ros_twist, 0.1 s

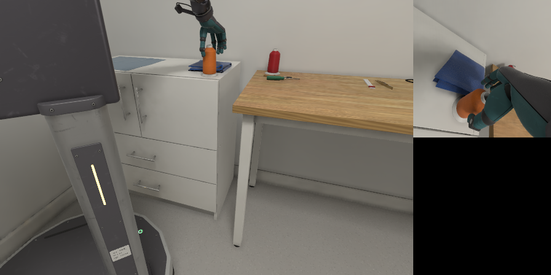R 281 -631 890, 1 1 -100, 50 -87 -1, 74, tips 15 3 122, 21 92 122, 4 93 123, -12 93 119, -28 92 103. Camera -556 -218 1013, 79 -37 -49, -43 -90 -1

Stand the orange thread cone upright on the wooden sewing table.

twist: {linear: {x: 0.000, y: -0.001, z: -0.041}, angular: {x: 0.00, y: 0.00, z: 0.00}}
gripper: {position: 0.074}
thumb: {thumb_x: 0.000, thumb_y: 0.000, thumb_z: 0.000}
index: {index_x: 0.000, index_y: 0.000, index_z: 0.000}
middle: {middle_x: 0.000, middle_y: 0.000, middle_z: 0.000}
ring: {ring_x: 0.000, ring_y: 0.000, ring_z: 0.000}
little: {little_x: 0.000, little_y: 0.000, little_z: 0.000}
